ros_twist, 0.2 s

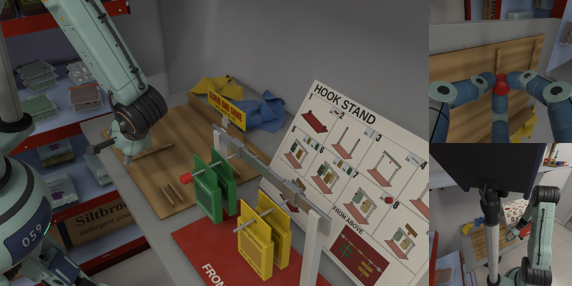R 227 197 141, -47 49 -74, -18 76 62, 13, tips 0 -14 148, 13 8 148, -12 6 148. Base. Camera 641 -471 672, -23 78 -58, 97 25 -4

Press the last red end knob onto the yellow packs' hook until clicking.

twist: {linear: {x: 0.070, y: -0.113, z: 0.033}, angular: {x: 0.20, y: 0.26, z: -0.65}}
gripper: {position: 0.000}
thumb: {thumb_x: 0.000, thumb_y: 0.000, thumb_z: 0.000}
index: {index_x: 0.000, index_y: 0.000, index_z: 0.000}
middle: {middle_x: 0.000, middle_y: 0.000, middle_z: 0.000}
cmd_vel: {linear: {x: 0.000, y: 0.000}, angular: {z: 0.00}}
